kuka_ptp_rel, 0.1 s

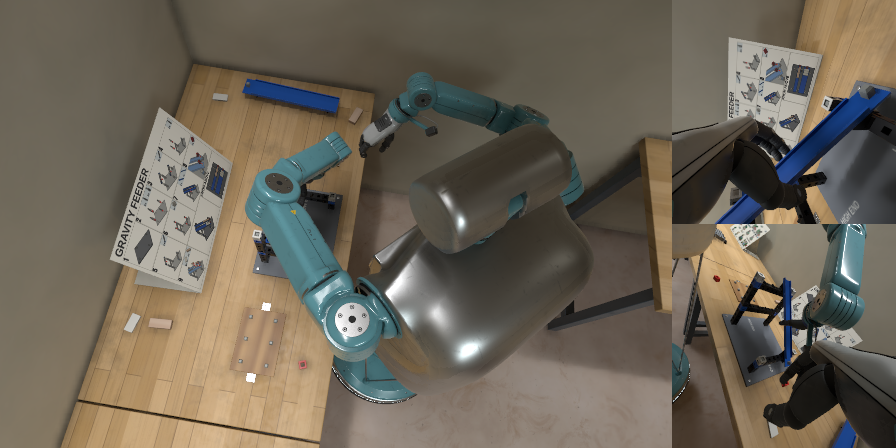R joints 39 42 -42 112 73 -73 -28, 411 -139 210, 0 0 -100, 25 97 0, 21, tips 15 22 125, 15 73 125, 6 43 74. L joints 86 -1 -121 72 73 -106 110, 433 137 155, -40 45 -80, -73 -69 -2, 50, tips 15 -15 124, 21 -79 125, 4 -79 125. Torso joints 385. Base. Camera -2 355 1282, 26 -25 -93, -59 -81 5

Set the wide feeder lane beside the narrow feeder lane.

R: GRIP(21.9)
L: PTP_REL {A1 0.13, A2 -0.31, A3 0.20, A4 -0.37, A5 0.12, A6 -0.21, A7 -0.26}
L: GRIP(50.0)
